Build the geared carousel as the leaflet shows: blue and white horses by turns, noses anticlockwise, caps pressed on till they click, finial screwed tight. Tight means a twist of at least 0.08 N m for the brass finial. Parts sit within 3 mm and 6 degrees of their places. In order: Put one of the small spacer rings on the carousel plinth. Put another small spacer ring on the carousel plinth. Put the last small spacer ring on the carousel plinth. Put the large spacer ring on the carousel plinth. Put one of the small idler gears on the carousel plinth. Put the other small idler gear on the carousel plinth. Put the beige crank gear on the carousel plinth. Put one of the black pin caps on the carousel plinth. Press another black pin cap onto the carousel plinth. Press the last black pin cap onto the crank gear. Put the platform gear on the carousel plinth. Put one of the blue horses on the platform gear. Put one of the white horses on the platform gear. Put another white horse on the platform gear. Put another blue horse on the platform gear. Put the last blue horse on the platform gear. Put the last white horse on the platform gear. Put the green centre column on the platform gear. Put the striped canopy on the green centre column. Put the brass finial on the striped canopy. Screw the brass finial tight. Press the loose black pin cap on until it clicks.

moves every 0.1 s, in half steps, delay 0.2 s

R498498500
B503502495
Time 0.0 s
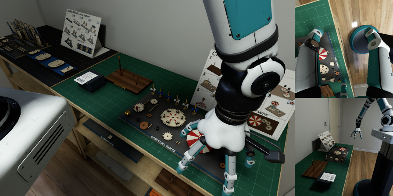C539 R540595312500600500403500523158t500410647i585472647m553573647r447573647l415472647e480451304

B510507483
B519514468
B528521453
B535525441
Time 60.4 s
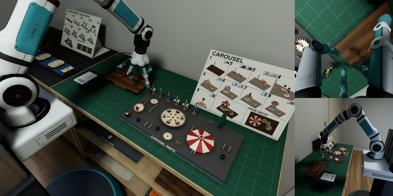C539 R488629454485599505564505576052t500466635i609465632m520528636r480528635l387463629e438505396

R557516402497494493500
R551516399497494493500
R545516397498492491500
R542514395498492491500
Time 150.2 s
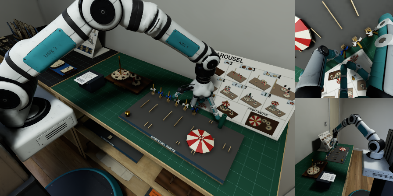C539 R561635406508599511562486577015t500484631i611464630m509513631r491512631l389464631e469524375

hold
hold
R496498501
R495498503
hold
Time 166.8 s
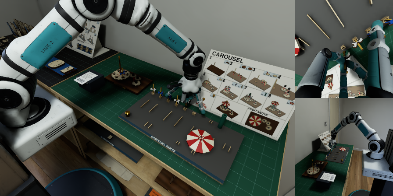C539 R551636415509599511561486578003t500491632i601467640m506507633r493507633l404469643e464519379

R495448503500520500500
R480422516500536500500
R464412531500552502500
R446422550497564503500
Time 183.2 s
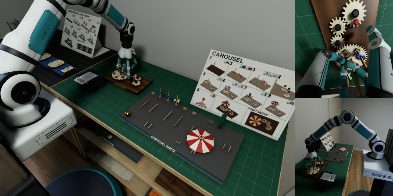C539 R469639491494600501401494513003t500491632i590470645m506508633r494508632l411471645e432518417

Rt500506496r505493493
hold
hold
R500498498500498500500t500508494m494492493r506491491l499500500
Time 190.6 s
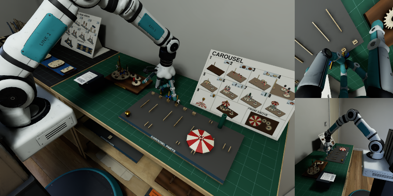C539 R520636439494600504562500578002t500492632i600467640m506507634r494508633l400468640e454514391

R493450505500474498500
R480436526502456498500
R465438546502440500500
R458452560500432502500t500507495i499500500m493492492r505494494
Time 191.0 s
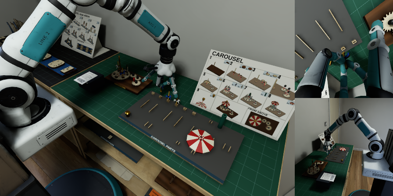C539 R520631439494600504555500584002t500492632i600467640m506507634r494508633l400468640e452512391

R454470568500428500500
R452488567502426500500
R455494564502426502500i496501502
R456496560502428502500i494502503
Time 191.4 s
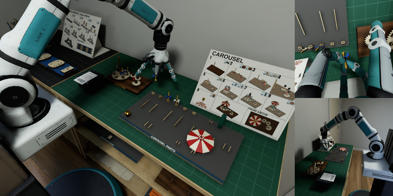C539 R512621451493600501509499600002t500492632i599468640m506507634r494508633l400468640e446510395

R458496558502428502500
R459498556502426502500i495502503
R461500557502426500500i495502503
R461498555502428500500
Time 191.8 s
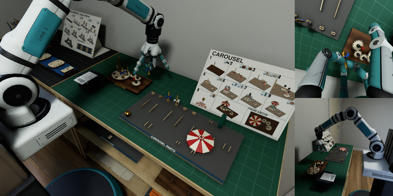C539 R502621465492600498455498589002t500492632i594469643m506507634r494508633l400468640e443512402

R461498555502428500500
R461498555500426500500
R459498554500426502500
R459498556500426502500
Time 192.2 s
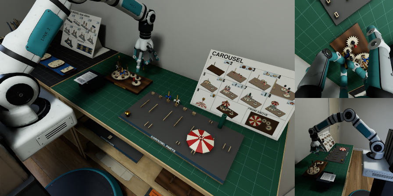C539 R494621478493600494415497553002t500492632i590471645m506507634r494508633l400468640e440516409

R459498556500426500500
R458498560500428500500
R456500560500428500500
R450502561502426500500
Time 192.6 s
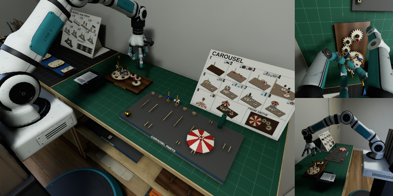C539 R485621491497599490400497499002t500492632i589471645m506507634r494508633l400468640e436520416

R444506557500428500500
R442518538500436500500
R446530515500446500500
R457540482500454500500t500506496m493492491
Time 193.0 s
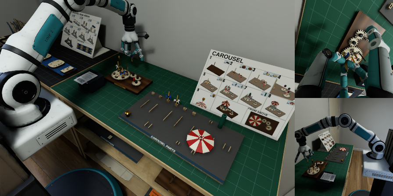C539 R474622504503599490415497447002t500492632i589471645m506507634r494508633l400468640e431526423

R468544460500460500500
R479538465502476500500
R490526479
R498514491
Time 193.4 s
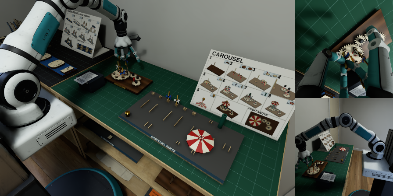C539 R465630503506599490440496420002t500492632i589471645m506507633r494508633l400468640e426523423

hold
hold
hold
hold
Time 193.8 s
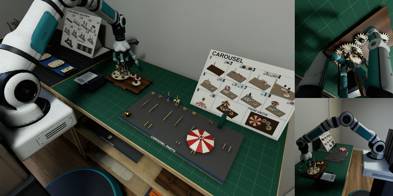C539 R463634500506599491443497418002t500492632i589471645m506507633r494508633l400468640e426522423

hold
R503496497
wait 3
R500508498498502498500
R500518498498504498500
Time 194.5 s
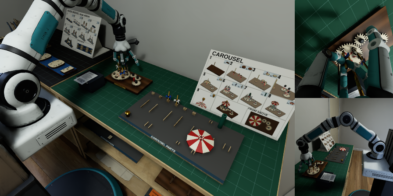C539 R464634500506599491443497418002t500492632i589471645m506507633r494508633l400468640e426522423

R500522498498504498500
R500516498
R499510496
hold
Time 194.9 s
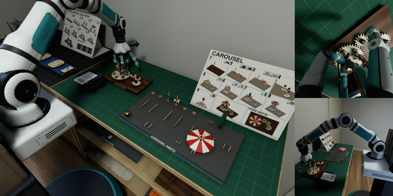C539 R464638500508599490440497420002t500492632i589471645m506507633r494508633l400468640e426524424

hold
R500498498
hold
hold
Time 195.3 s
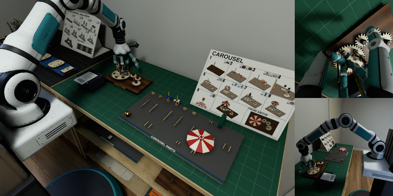C539 R464639500508599490441497420002t500492632i589471645m506507633r494508633l400468640e426525425

hold
hold
hold
hold
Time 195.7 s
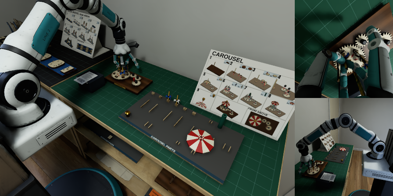C539 R464639500508599490441497420002t500492632i589471645m506507633r494508633l400468640e426525425

hold
Rt500503498m496495495r503497497
Rt500501500m500499500r500499500
Rt500499500m500501500r500501500
Rm500501500r499501500
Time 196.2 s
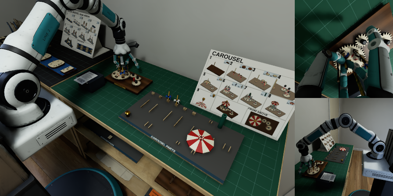C539 R464639500508599490441497420002t500492632i589471645m506507633r494508633l400468640e426525425

Rt500499499m501501499
Rt500498499m501501499r499501499
Rt500495500m503504500r498504500
R500494498t500494501i511496493m502504500r499503500l494498495
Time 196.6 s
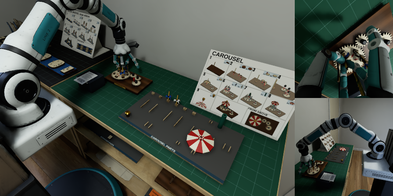C539 R464639500508599490441497420006t500490632i589471645m507509633r493509633l400468640e426525425

R500476498t500496501i516495490m501503500r499502500l490497492
R501452496502502500500t500499500i517494489l490497491
R503422495502512500500i514496490l492497493
R510400494502524502500t500499500i509497493m501501500r499501500l495498495
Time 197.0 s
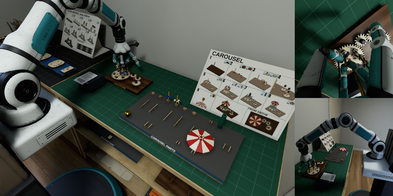C539 R464636500508599490440497420014t500485633i600467639m509512633r491512633l394466635e426524424

R525396491502540502500t500497500i506498495m502502500r498503500
R545410481501554504500
R567440474503564505500r499502500l499500499
R583468467505568505500
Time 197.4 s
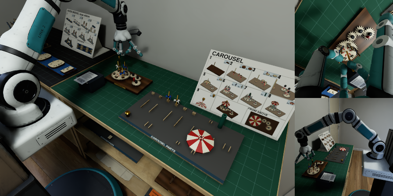C539 R467616499505599490424497435017t500483633i612464630m510513633r490513633l388464630e426517419

R583488459505570503500
R578496452505572503500
R568498443506572501500
R560498440506570499500
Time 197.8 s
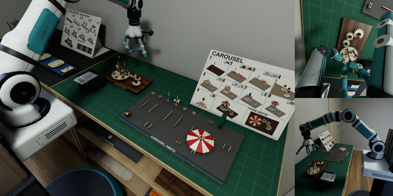C539 R484610492497600494402496481020t500482633i612463629m511514633r490515633l388464629e433516414

R555498438506570499500
R551498437506572499500
R547498435507572497500
R545498434505570497500
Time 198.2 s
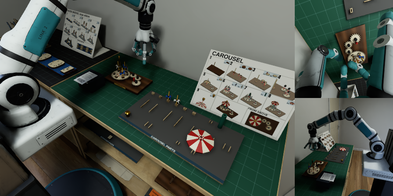C539 R497610480495600501406495534020t500482633i613463629m511514633r490515633l388464629e439513406

R543498434505570497500
R543498434505570497500
R542498431503570495500
R542498431503572495500
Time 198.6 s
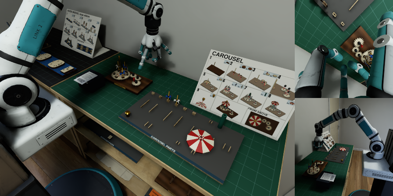C539 R507610466499600507437494577020t500482633i613463629m511514633r490515633l388464629e440507397

R544500430501572494500
R547500428501570494500
R547506426501570494500
R547514424499572494500
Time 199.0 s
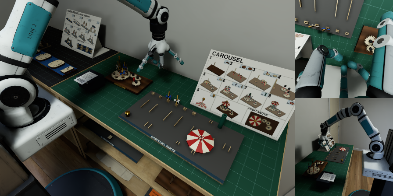C539 R517610451507599507485494599020t500482633i613463629m511514633r490515633l388464629e440504390

R547538426497572493500
R543562434497568493500
R531580452497560493500
R517586471499548496500
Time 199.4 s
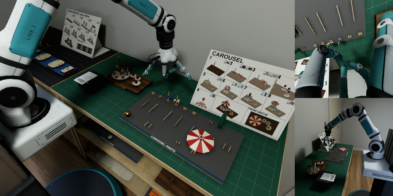C539 R527616435514599501537493592020t500482633i613463629m511514633r490515633l388464629e443503386

R505570487498528498500
R501546496498510498500
R498522500
hold
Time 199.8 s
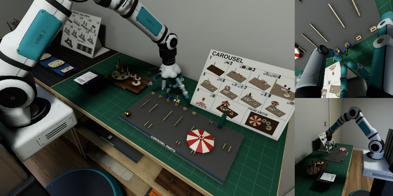C539 R531633430516599496563493578020t500482633i613463629m511514633r490515633l388464629e451510389

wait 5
R498498500
hold
hold
hold
R498514500
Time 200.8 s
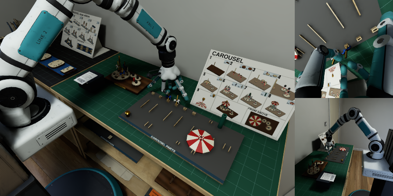C539 R531635430516599496562493578020t500482633i613463629m511514633r490515633l388464629e451511390

R500528500
R500534500
R500530500
R498526498
